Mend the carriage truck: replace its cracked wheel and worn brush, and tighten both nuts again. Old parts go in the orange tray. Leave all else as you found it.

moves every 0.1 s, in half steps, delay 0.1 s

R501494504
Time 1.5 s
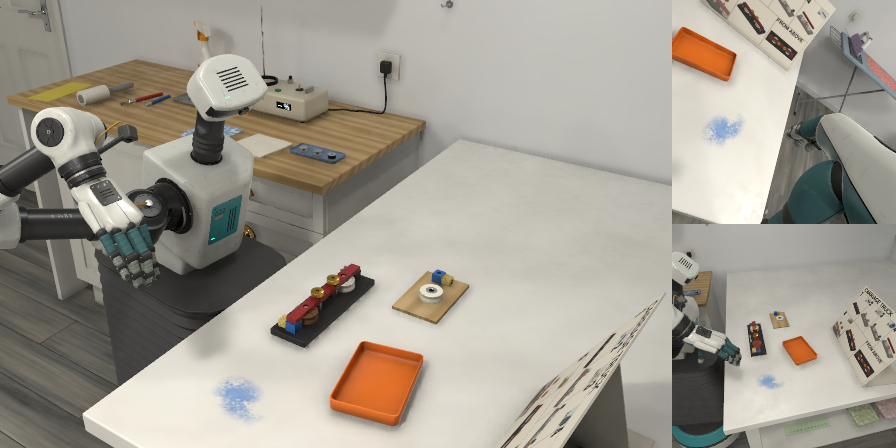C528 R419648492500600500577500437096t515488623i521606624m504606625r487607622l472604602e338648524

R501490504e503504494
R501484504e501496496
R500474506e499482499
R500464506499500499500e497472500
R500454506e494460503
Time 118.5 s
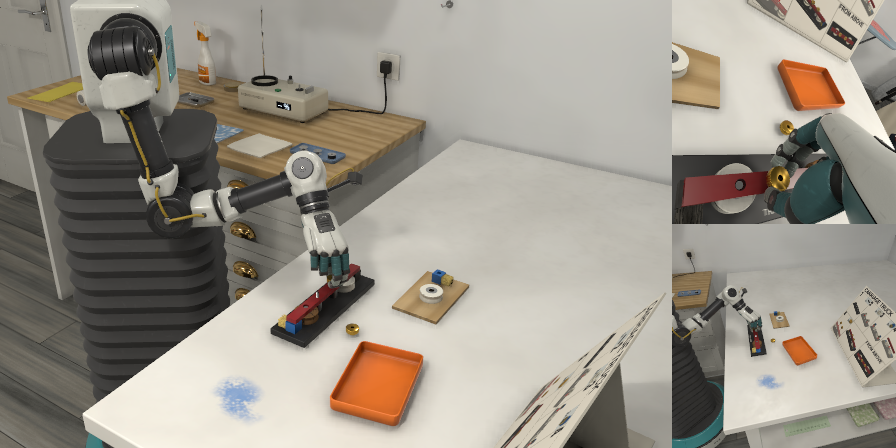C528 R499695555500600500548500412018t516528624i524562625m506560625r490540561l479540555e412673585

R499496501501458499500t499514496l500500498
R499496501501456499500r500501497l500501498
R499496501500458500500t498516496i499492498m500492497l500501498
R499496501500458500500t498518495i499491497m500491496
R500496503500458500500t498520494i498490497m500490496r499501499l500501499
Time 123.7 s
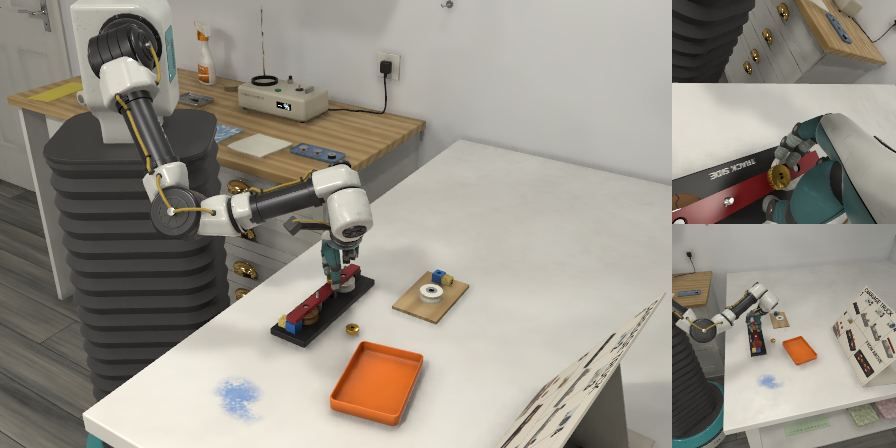C528 R499694555500600500485500599039t515520624i523574625m506574625r490540562l478539556e429653544

R499498501500516500500r500500502
R500498503500542500500r500500502
R499498501500564500500r500500502l501500502
R497496503500574500500r500500502
R496496501499576499500r500500502
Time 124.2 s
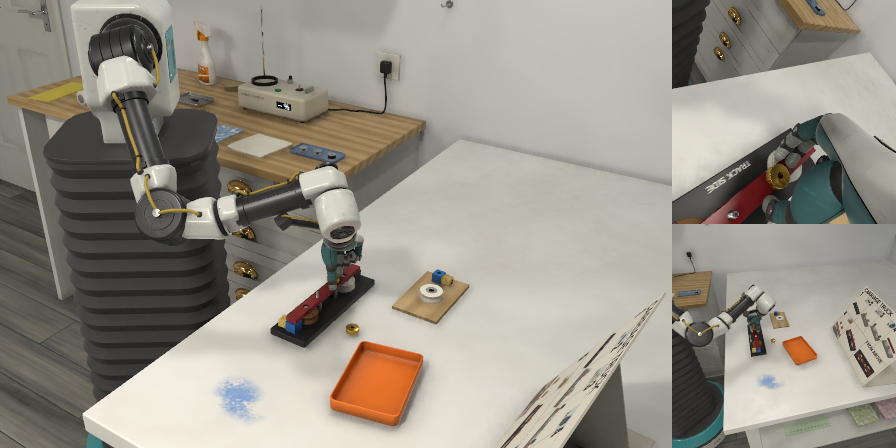C528 R499694554499600500520500598039t515520624i523574625m506574626r490540565l479539559e420652538

R497496503500576497500l500500501
R499498504500576497500
R500498503501576499500
R500498503500576500500
R500496503500576500500
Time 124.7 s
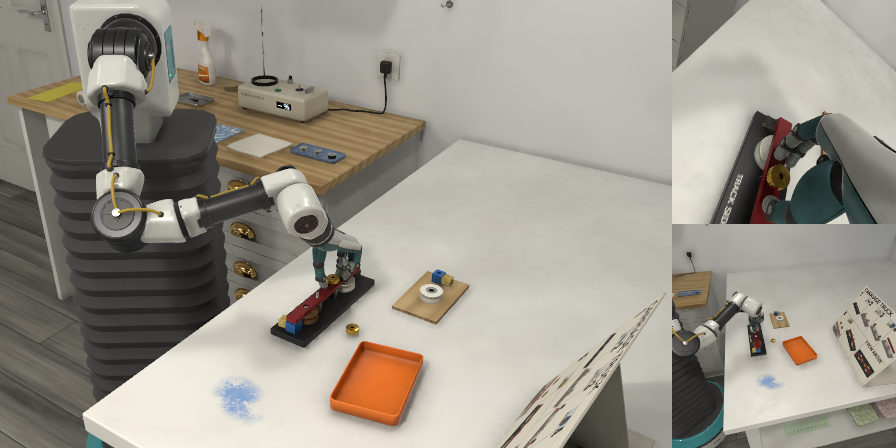C528 R499694554500600500574500567039t515520624i523574625m506574626r490540566l479539560e404651532

R500496503500576500500
R500496503500576500500
R500498503499576499500
R500500503499576499500
R500500503499576501500
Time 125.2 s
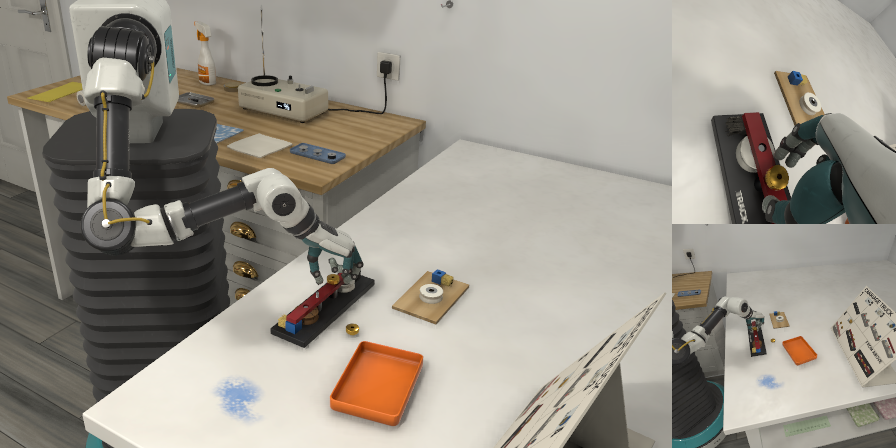C528 R499694555500600501599499511039t515520624i523574625m506574626r490540566l479539560e397661544

R501498504499576501500
R501498504499576501500
R500500503499576501500
R499500501499576501500
R500500503499576501500
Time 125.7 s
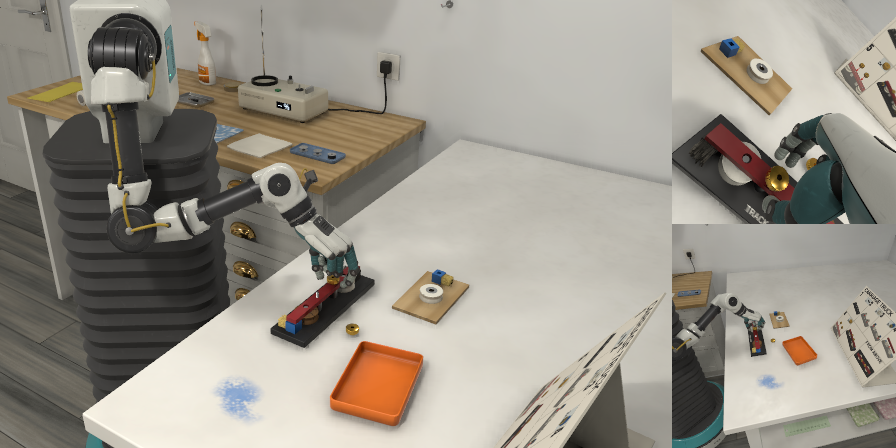C528 R499694555501600501586500450039t515520624i523574625m506574626r490540566l479539560e402672570

R500500503499576501500
R501498504500576503500
R500498503500576503500
R500498503500576503500
R500500503500576503500
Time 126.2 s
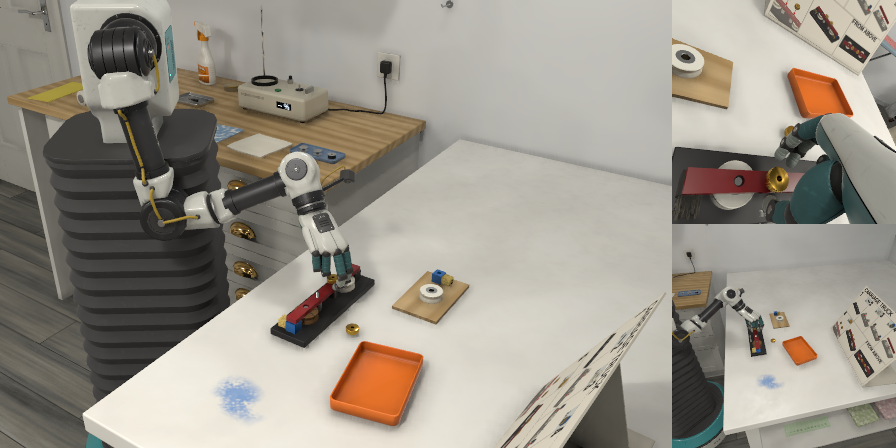C528 R499694554501600500540500408039t515520624i523574625m506574626r490540566l479539560e414673586

R500498503499576501500
R500498503499560501500
R499496504499532501500
hold
hold
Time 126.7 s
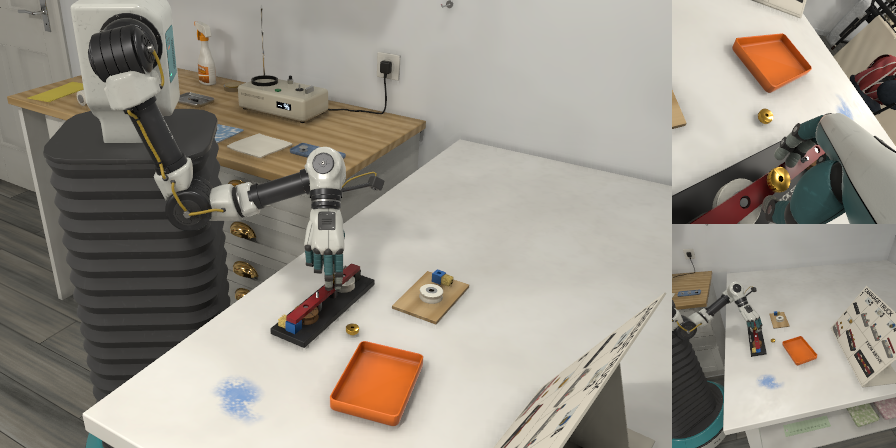C528 R499694555500600500501500400039t515520624i523574625m506574626r490540566l479539560e423670590

R499498501500500500500
hold
hold
R499496501t500504501i500495500m500495500
hold
Rt500504500i500495500m500494500
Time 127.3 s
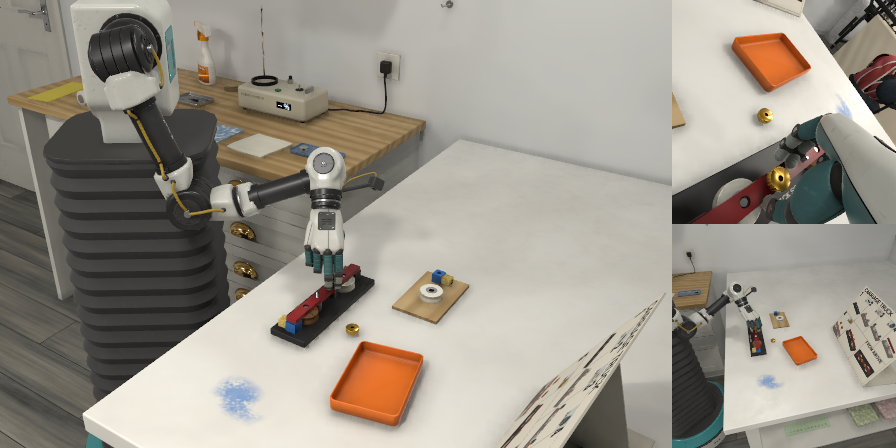C528 R499694555500600500501500400033t515523625i523570625m506570626r490540566l479539560e423670590

Rt500506500i500495500m500494500
Ri500495500m500494500
Rt500505500i500495500m500494500
Rt500500499i500495500m500494500
Ri500495500m500497500
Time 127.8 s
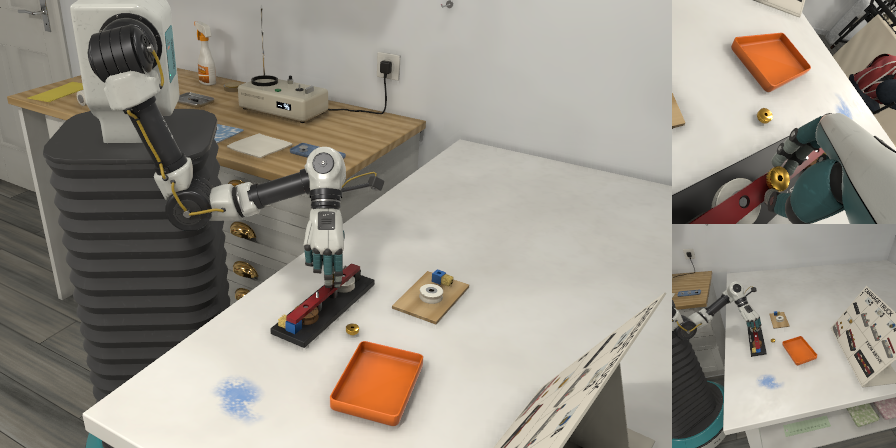C528 R499694555500600500501500400021t515527625i524563626m506562626r490540566l479539560e423670590

Rt500507498i500498499m500497498
Rt501516497i499496498m500495497r500500498l500500498
Rt502524494i499492497m500491496r500500497l501500497
Rt503523493i499491497m500490496r500500497
R500496500500498500500i498490497m500489495r500500497l501500497
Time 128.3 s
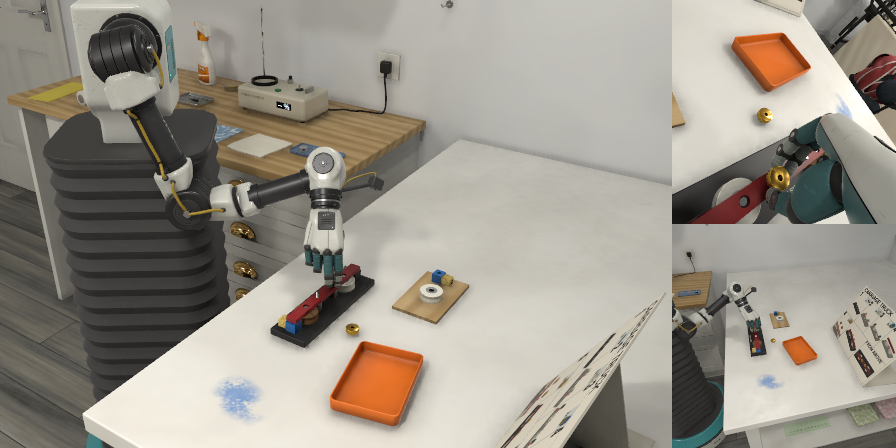C528 R499694555500600500501500400018t514529624i524562625m506562626r490540563l479539557e423670590

R500498500500484500500r500500497
R500498500500470500500m499489495r500500497l500500498
R499498501500460500500t503522493r500500497l500500498
R501496501500458500500
R501498501500456500500t501522493r500501497l500501498
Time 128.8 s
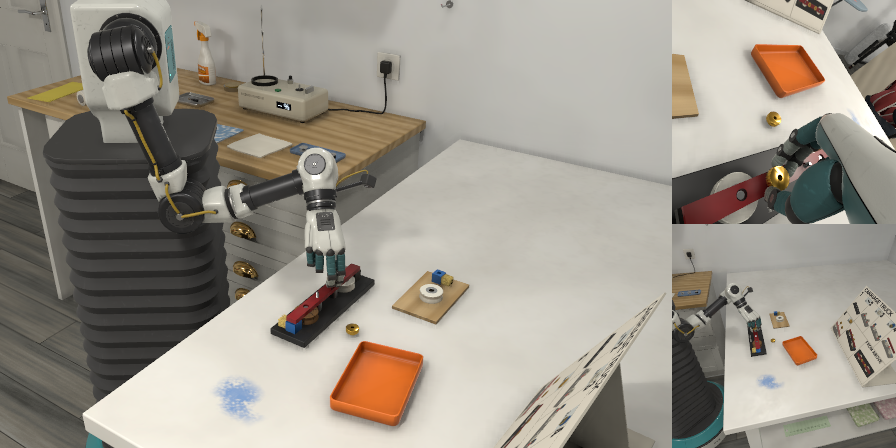C528 R499694555500600500524500403018t517529624i523562625m506560625r490540559l479539554e418672588

R501498501501456499500t499516496i499493498m500494498l500501498
R500498503501456499500t499517495m500493497
R500498503500456500500t499518494i499492497r500501499l500501499
R500498503499458499500t499516495m500494497
R500496503499458499500m500493497r500501499l500501499
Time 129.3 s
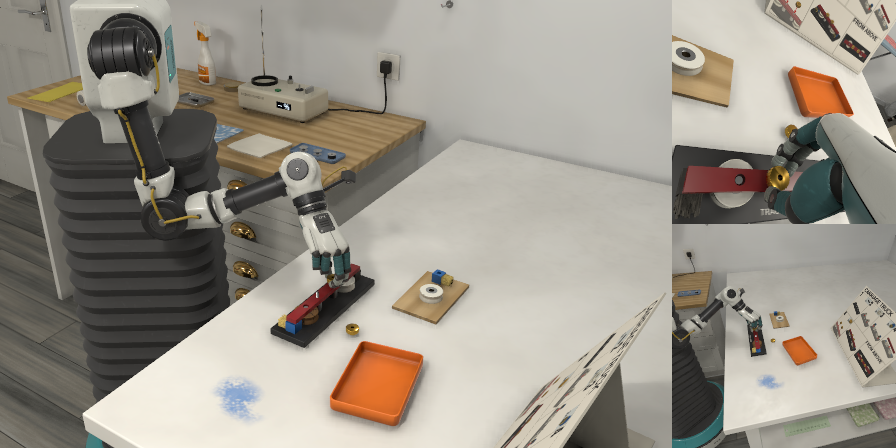C528 R499694555500600500557500418018t516529624i523562625m506561625r490541557l479541551e410673583

R500496503500458500500i499493498r499501499l500501499
R500496503500458500500
R500496503500458500500
R501498501500456500500
R500498500500456500500
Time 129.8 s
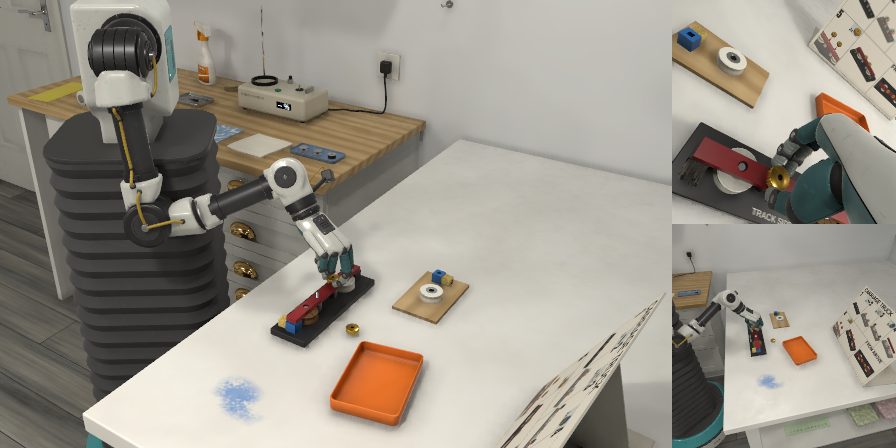C528 R499694555500600500582500443018t516529624i523563625m506561625r490542556l478542551e404673574

R499496501501458499500
R499496501501458499500t499517495i499492498r500501500
R499498501500458500500t499518494i499491497m500491496
R499498501500458500500t500519494i499490497
R499498501500458500500t500521493i498489496m500490495
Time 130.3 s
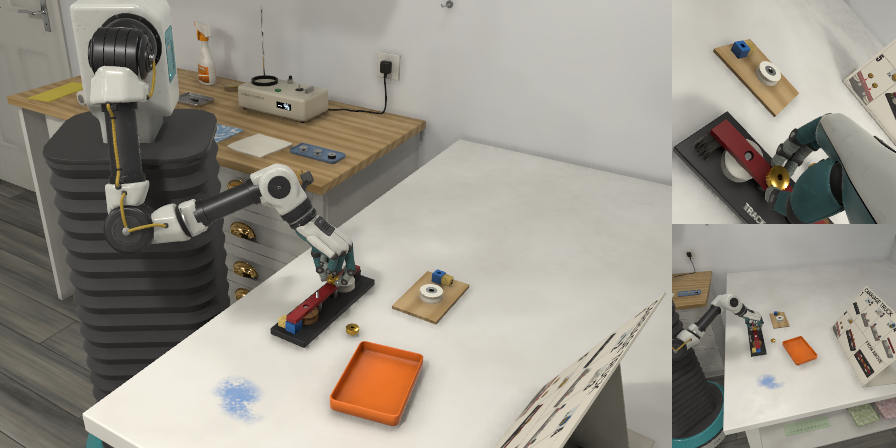C528 R499694555500600500597500476018t516529624i524563625m506561625r490543556l478542551e399669559

R499498501500456500500
R500498503500456500500
R500498503501458501500m499490496
R499498501501458501500
R499498501500458500500t499518495i499491498m499491497
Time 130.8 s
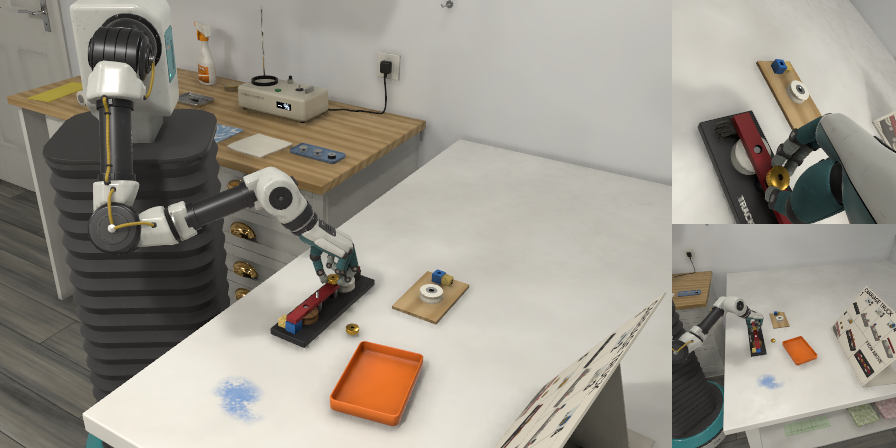C528 R499694555500600500599500511017t516530624i523563625m506561625r490543556l478542551e397662545

R499498501500456500500t499520494i499490497m500490496
R499496501500458500500t499520493i499489496
R500496500500458500500t500520493i498489496m500489495
R499498501500458500500
R499496501500458500500
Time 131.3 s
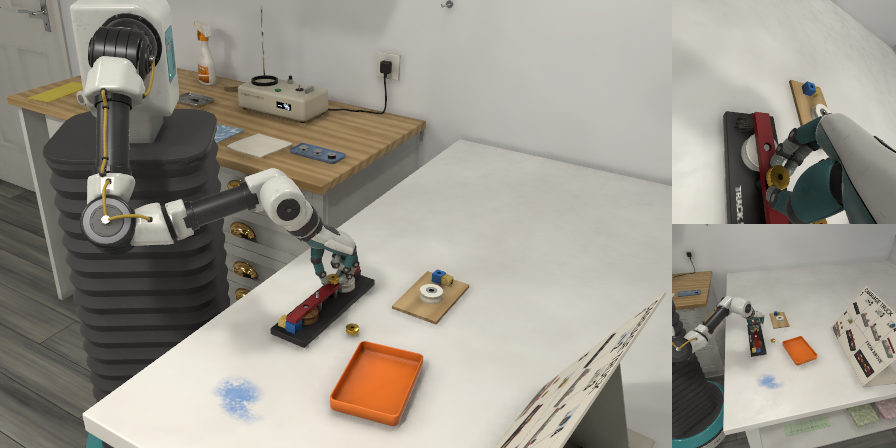C528 R499694555500600500589500546017t515530624i524563625m506562625r490543556l478542551e399654535

R499498501501458501500
R500498500501456501500
R499498501500456500500
R499496501500456500500
R499496501500458500500
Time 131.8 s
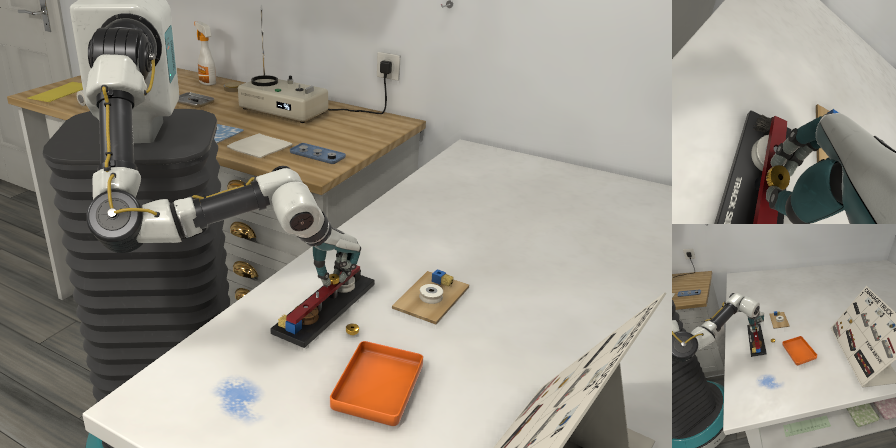C528 R499694555500600500567500574017t515530624i524563625m506562625r490543556l478542551e405650532

R499496501500458500500
R499496501500458500500
R499496501500458500500
R499496501500458500500
R499496501499458501500
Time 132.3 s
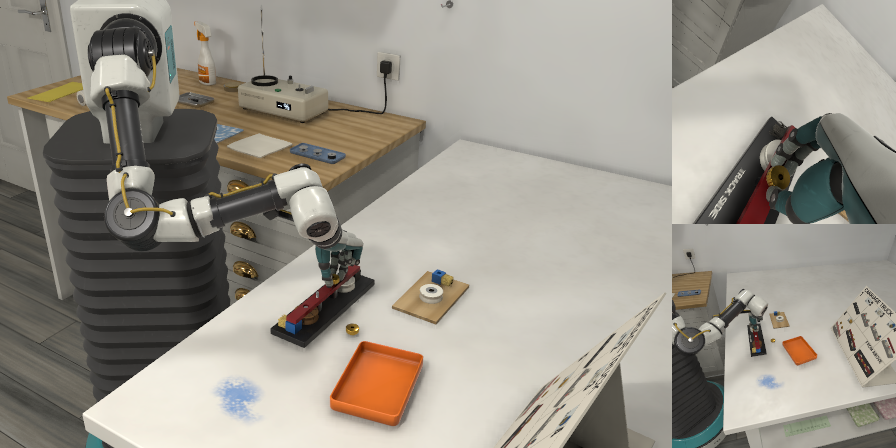C528 R499694555501600500537500593017t515530624i524563625m506562625r490543556l478542551e413651534

R499498501499458501500
R499498501500458500500
R499498501500458500500
R500496500500458500500
R499496499499460501500
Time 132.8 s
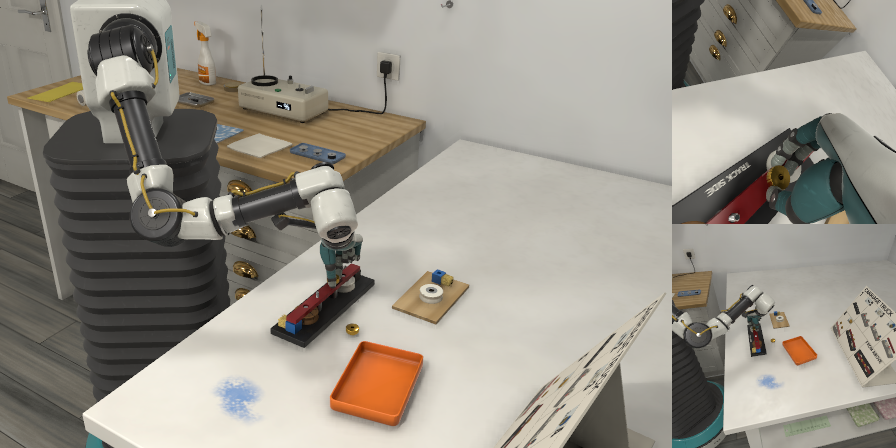C528 R499694555500600500503500600017t515530624i524563625m506562625r490543556l478542551e424653540

R497496500499462501500
R497496500499474501500
hold
hold
hold
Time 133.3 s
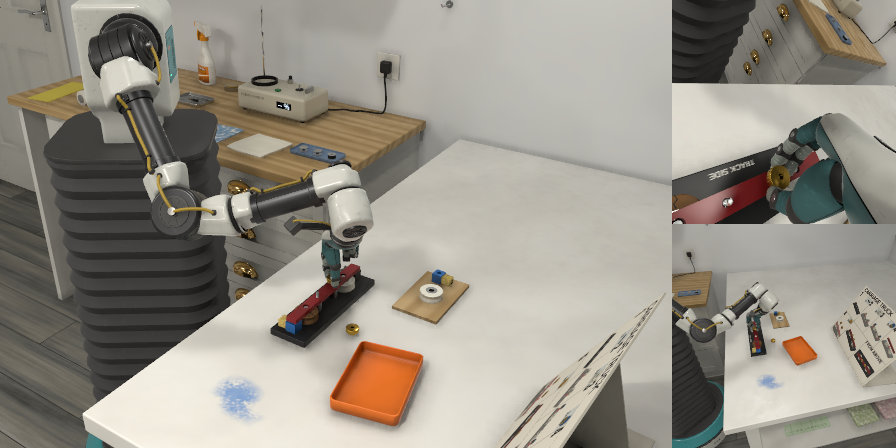C528 R499694555500600500484500599017t514530624i524563625m506562625r490543556l478542551e429653544

Rt501510498i499494499m500494498
Rt501500500i500500501m500499500
Rt500498500i500502500m500502500
Rt500496499i500504499m500504499
Rt500491500i500510499m500511499r500499502l500499501
Ri500510499m500511499r500500504l501498505
Rt500495500i500505500m500507500r500499503l500499504
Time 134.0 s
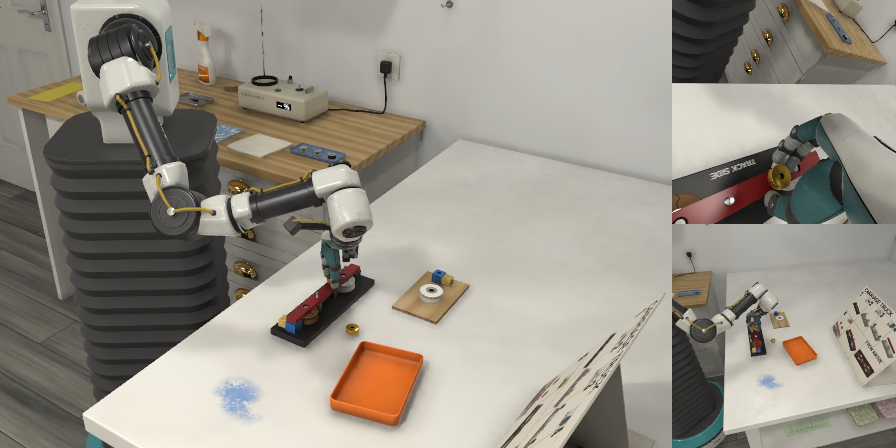C528 R499694554500600500485500599037t515521624i524573625m506573625r490542558l478540552e429653544

Rm500501500r500498506l501498504
Rl500499504
R500498503r500499505l501499504
R500498503500516500500r500500502
R499498501500542500500r500500502
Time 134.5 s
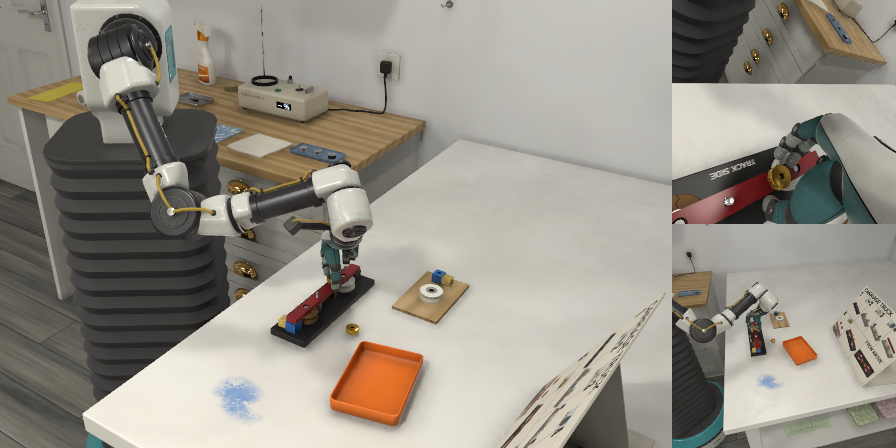C528 R499694555500600500487500599039t515520624i524574625m506574625r490540565l479539559e429653544

R496498501500564500500
R496496501499574499500
R497496503500576497500
R499496504501576499500
R499496504501576499500
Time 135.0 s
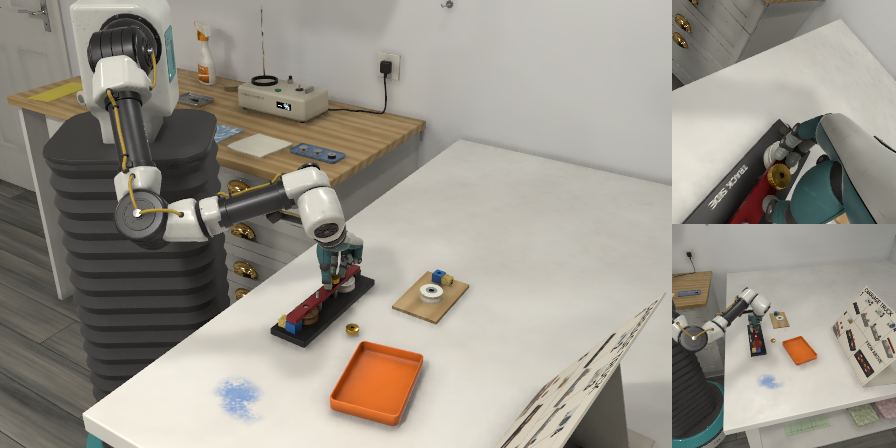C528 R499694554500600500544500590039t515520624i524573625m506574625r490540566l479539559e412651534

R500496503500576500500
R500496503499576499500
R500498503500574500500
R500498503501574499500
R500498503500576500500
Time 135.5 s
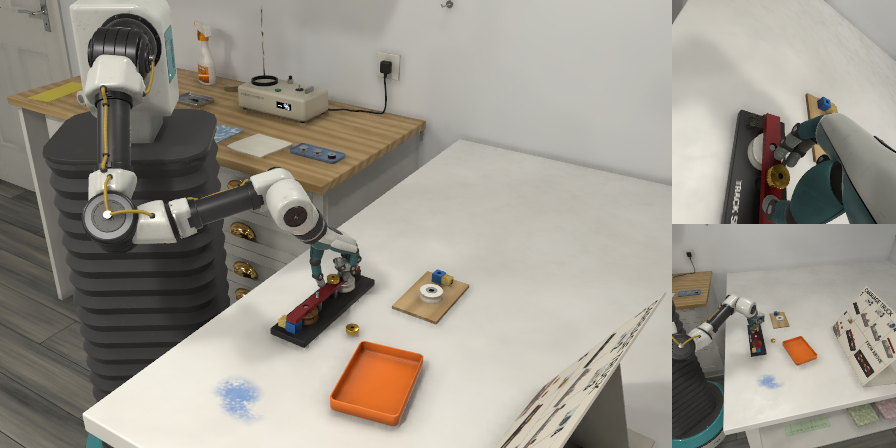C528 R499694555499600500588500547039t515520624i524573625m506574625r490540566l479539559e400653534

R500498503499576499500
R500498503497576500500
R500500503499576501500
R501498504499576501500
R500500503499576501500
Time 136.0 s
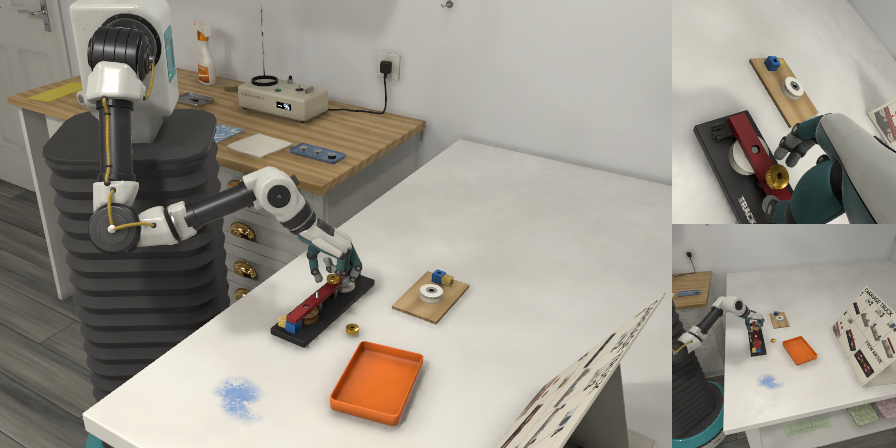C528 R499694555500600501599500485039t515520624i524573625m506574625r490540566l479539559e398667554

R501500501499576501500
R501500501499576501500
R501498501499576501500
R500498503499576501500
R500498503500576503500
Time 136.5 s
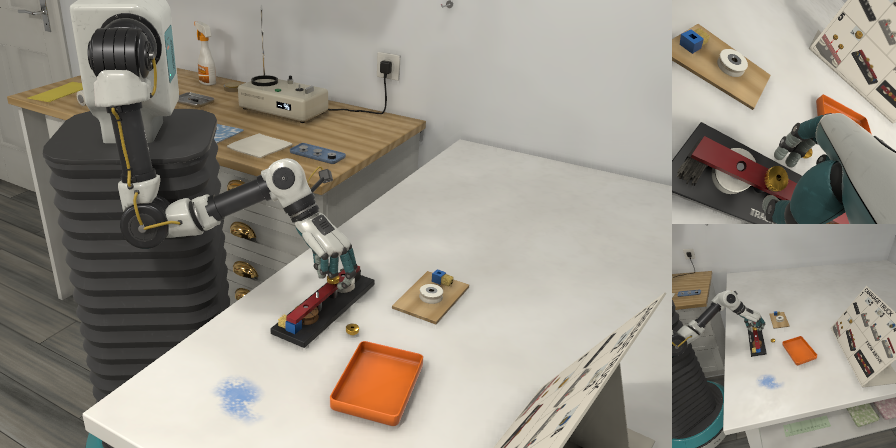C528 R499694554501600500571500430039t515520624i524573625m506574625r490540566l479539559e406673578

R500500506500576503500
R501500504499576501500
R500500503499574501500
R500498503499574501500
R499496501501560501500
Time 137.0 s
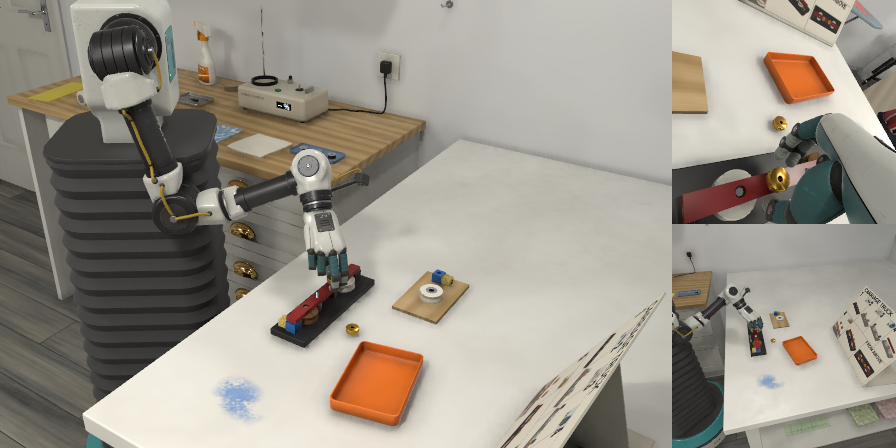C528 R499694554501600500516500401039t515520624i524573625m506574625r490540566l479539559e419672589

R500496503501534501500
R499496501500512500500
hold
hold
hold
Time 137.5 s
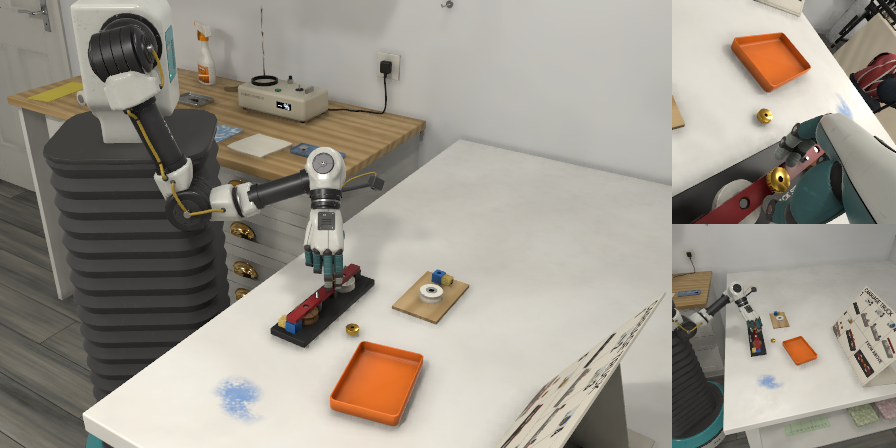C528 R499694554501600500501500400039t515520624i524573625m506574625r490540566l479539559e423670590

hold
Rt500504500i500496500m500496500
hold
Ri500496500m500496500
Rt500503500i500496500m500496500
Ri500496500m500496500
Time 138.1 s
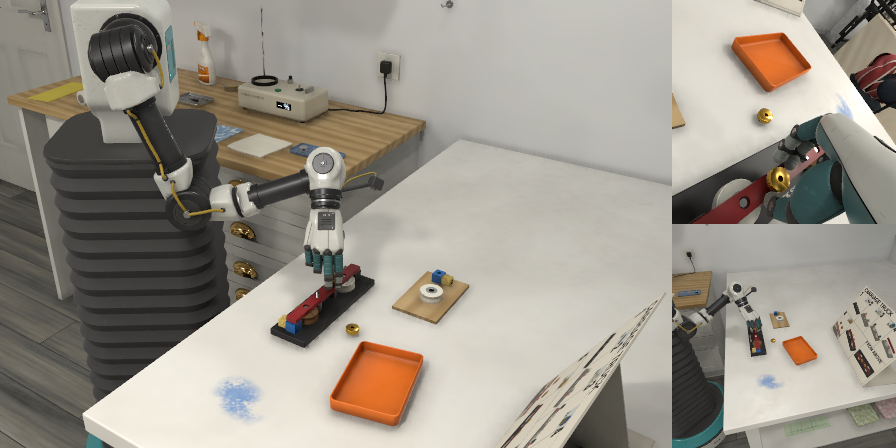C528 R499694555501600500501500400030t515524624i524568625m506569625r490540566l479539559e423670590

Rt500503500i500496500m500496500
Rt500503500i500496500m500496500
Rt500500501i500496500m500496500
Rt500498500i500496500m500496500
Ri500496500m500496500
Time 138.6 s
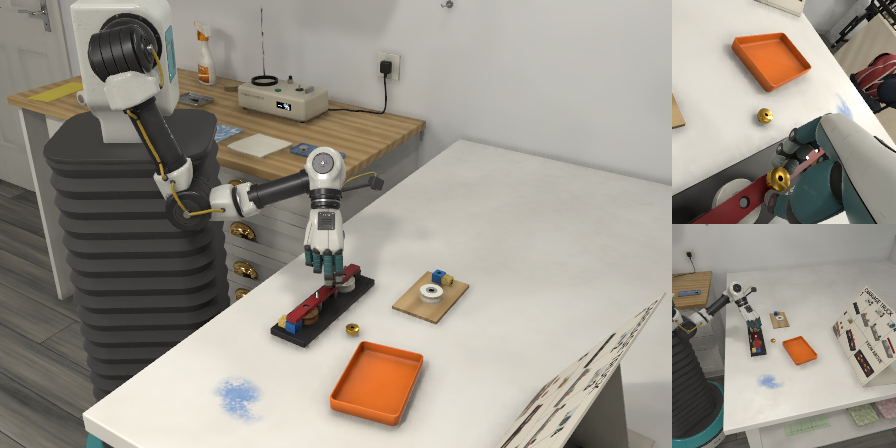C528 R499694555501600500501500400023t515525625i524563625m506563625r490540566l479539559e423670590

R499498501500492500500i499501500m500495500
R499498504500476500500t501509499i499498499m500498499r500500499
R499496504500462500500t501515497i499495498m500496497r500500497l500501498
R499496504500458500500l501500497
R499496501500458500500t500513497i499493498m500494497r500500497l501500497
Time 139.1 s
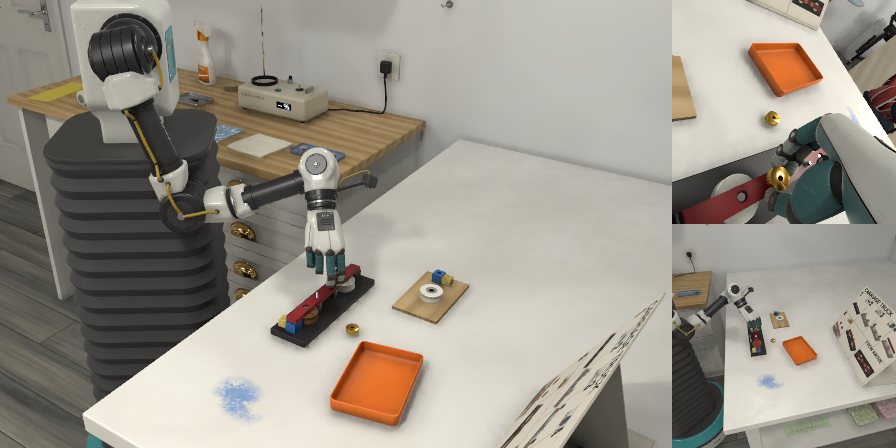C528 R499694555500600500521500402019t516528624i524562625m506561625r490540564l479539557e418672589

R499496501500458500500i498492498r500500497l501500498
R499496501500456500500r500500497l500500498
R499494501499456499500r500500497l500500498
R499496501499456499500
R499496501500458500500t500515496i499491497m500493498r500501497l500501498
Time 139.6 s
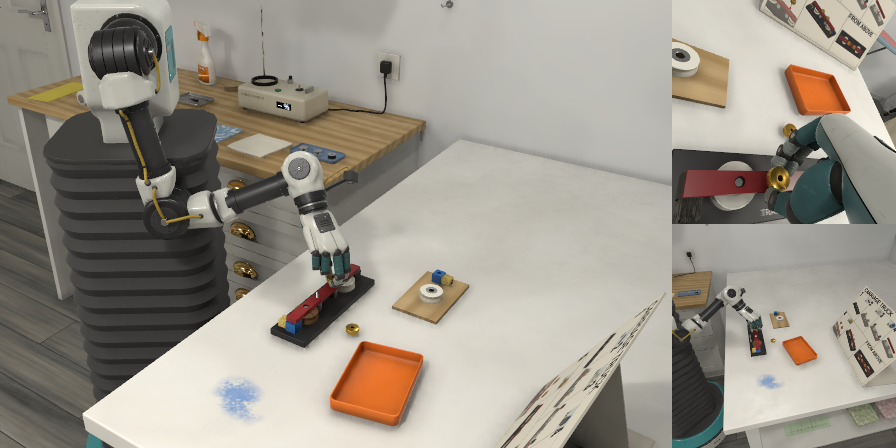C528 R499694555500600500554500416018t516528624i523562625m506561624r490540560l479539554e411673584

R500496500500458500500t500517495i499490497m500492497
R499496501500458500500t500519494i499489496r500501498l500501498
R499496501500456500500r500501498l500501499
R499496501500456500500
R499496501500458500500r500501499l500501499
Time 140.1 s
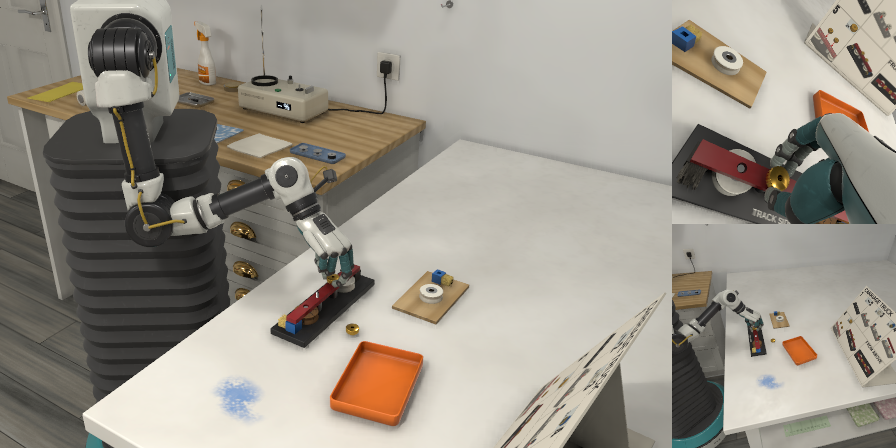C528 R499694555500600500581500441017t516528624i525561625m506561625r490541557l479541551e404673574

R497498503501458499500
R497498503501458499500
R497498503500458500500
R497496503500458500500
R500496503500456500500
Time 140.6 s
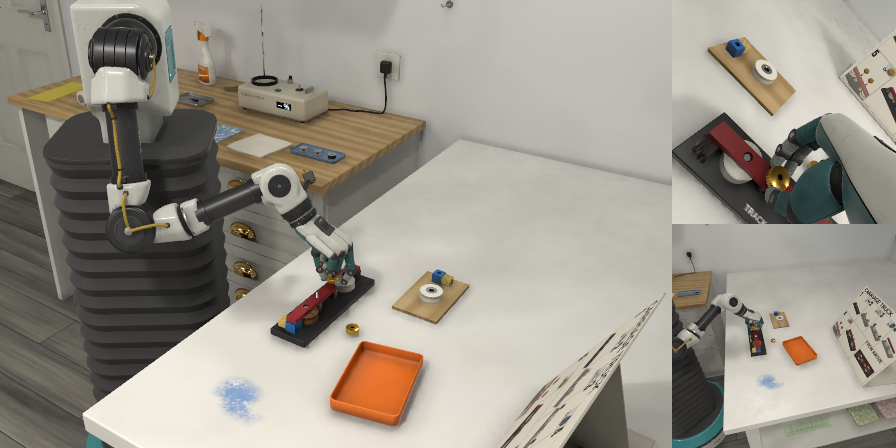C528 R499694555500600500596500472017t516529624i525562625m506561625r490542556l478541551e399670561

R499496501501458501500
R499498501501456501500
R499498501500458500500
R499498501500458500500
R499498501500458500500
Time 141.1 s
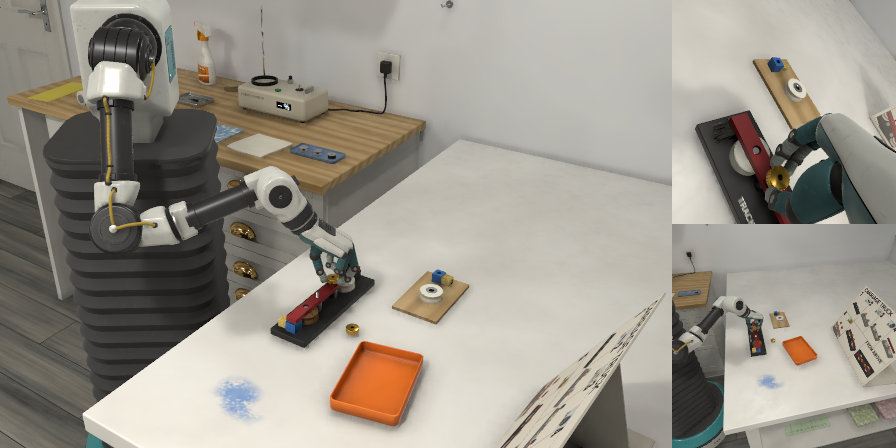C528 R499694555500600499600500508017t516529624i525562625m506561625r490542556l478541551e397663547

R497498500501458501500
R497498500501456501500
R499498499501458501500
R500496500500458500500
R499496501500458500500
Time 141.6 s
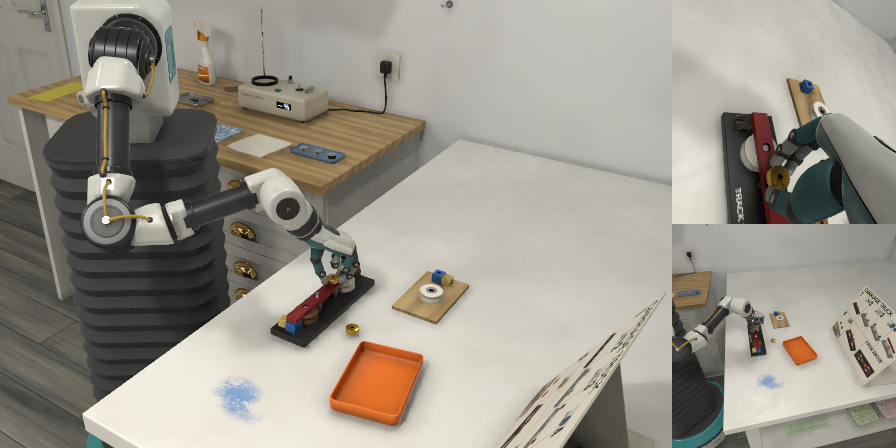C528 R499694555500600500591500542017t516529624i525562625m506562625r490542556l478541551e399654536

R499496501500456500500
R499496501500456500500
R499496501500458500500
R499496501501458501500
R499496501501458501500
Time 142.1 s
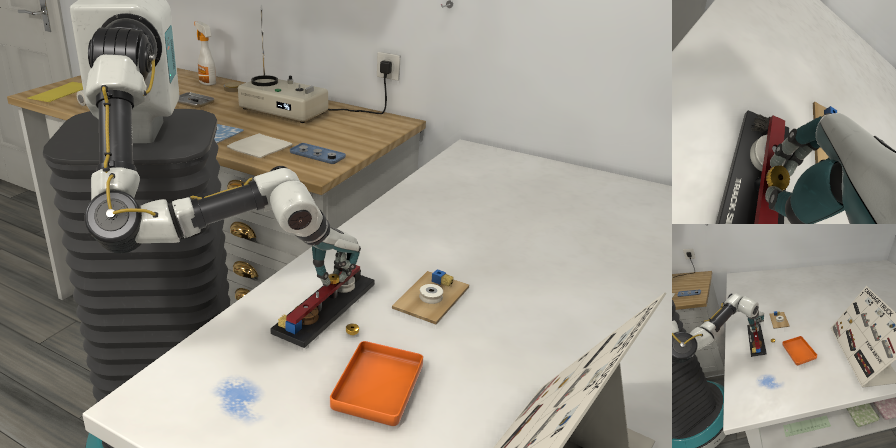C528 R499694555500600500570500571017t515529624i525562625m506562625r490542556l478541551e404650532

R499496501500456500500
R499496501500456500500t500515496i497490497m499492497r499501499
R497496500500458500500t501517494i497489496
R499496499500460500500t500515495i498490496
R499494499499460501500t501517495i498489496
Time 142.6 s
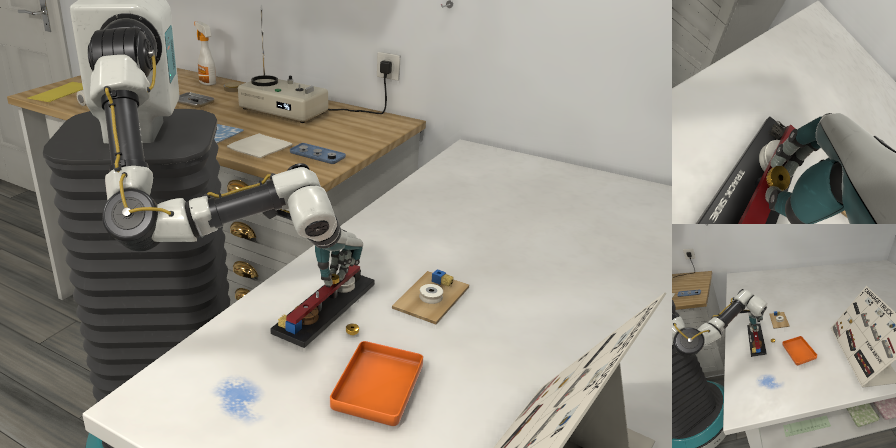C528 R499694555501600500541499591017t515530624i524562625m505562625r490543556l478542551e412651533

R500492500499458501500t501517495i498488496m500491496
R500492500499458501500
R500492500500458500500
R499492501500458500500t500517494
R499490501500458500500
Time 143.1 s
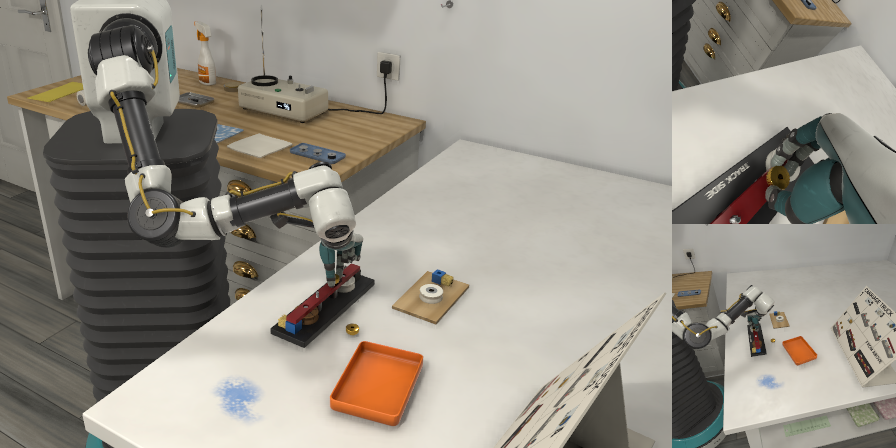C528 R499694555500600501507499600017t516530624i524562625m505562625r490543556l478542551e422652539

R499490501497458500500
R499490501497468500500
R499490501499482501500
R497490500500494500500
hold
